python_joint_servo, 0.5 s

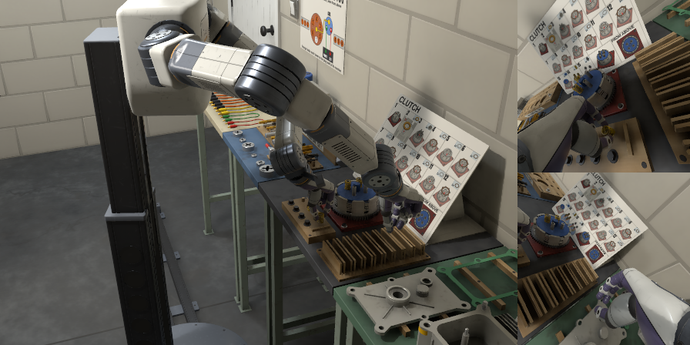R joints 103 51 -144 90 -39 13 129, 567 -296 1021, 1 0 -100, 71 70 1, 10, tips 15 34 124, 23 59 125, 6 59 126, -10 40 66, -21 39 59. L joints 51 -2 -102 83 24 -102 131, 422 -63 907, 0 0 -100, -79 -61 0, 5, tips 15 -32 124, 16 -61 125, 6 -44 68, -10 -41 60, -21 -40 54. Torso joints 899. Base. Camera 291 -1412 1746, -2 89 -46, 100 1 -2
right.servo_j([1.799, 0.896, -2.519, 1.575, -0.673, 0.226, 2.254])
right.gripper.move(0.010)
right.move_thumb(0.015, 0.034, 0.124)
right.move_index(0.023, 0.059, 0.125)
right.move_middle(0.006, 0.059, 0.126)
right.move_ring(-0.010, 0.040, 0.066)
right.move_little(-0.021, 0.039, 0.059)
left.servo_j([0.897, -0.030, -1.781, 1.451, 0.423, -1.781, 2.288])
left.gripper.move(0.005)
left.move_thumb(0.015, -0.032, 0.124)
left.move_index(0.016, -0.061, 0.125)
left.move_middle(0.006, -0.044, 0.068)
left.move_ring(-0.010, -0.041, 0.060)
left.move_little(-0.021, -0.040, 0.054)
torso.move(0.899)
base.move(0.000, 0.000, 0.000)

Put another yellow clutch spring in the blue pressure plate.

right.move_thumb(0.016, 0.035, 0.124)
left.servo_j([0.915, -0.022, -1.756, 1.492, 0.437, -1.821, 2.281])
left.gripper.move(0.000)
left.move_thumb(0.016, -0.038, 0.123)
left.move_index(0.017, -0.055, 0.124)
left.move_ring(-0.011, -0.042, 0.060)
